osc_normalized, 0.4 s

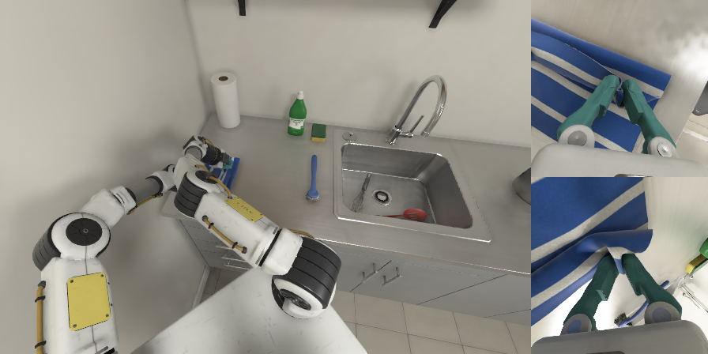R 599 -276 953, 3 -56 -83, 64 -63 45, 3. L 500 -162 954, -10 -57 -81, -78 56 -29, 2. Camera 7 -44 1658, 50 -35 -79, -57 -82 0

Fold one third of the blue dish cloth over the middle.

[-0.047, -0.042, 0.050, 0.000, 0.000, 0.000, 0.84, -0.036, -0.037, 0.053, 0.000, 0.000, 0.000, 0.87]
